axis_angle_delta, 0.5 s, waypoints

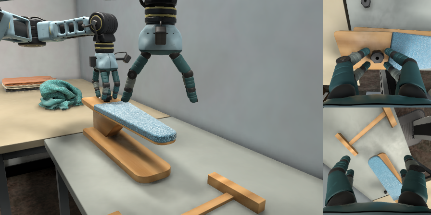R 444 -77 1010, 0 0 -100, -95 33 0, 112, tips 18 -66 131, 19 66 131, -19 66 131, -19 -66 131. L 390 290 941, 0 0 -100, 25 -97 0, 31, tips 19 24 131, 19 -24 131, -19 -24 132, -19 24 131. Base. Camera 269 -561 1115, 34 91 -25, 94 -34 1

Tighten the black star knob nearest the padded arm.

right position: 0.0 0.0 0.0; thumb: 0.0 0.0 0.0; index: 0.0 0.0 0.0; middle: 0.0 0.0 0.0; ring: 0.0 -0.1 0.0
left position: -0.1 0.0 0.0; rotation: 0.00 0.00 1.00 69.6; gripper: 3.1; thumb: 0.0 0.0 0.0; index: 0.0 0.0 0.0; middle: 0.0 0.1 0.0; ring: 0.0 -0.1 0.0
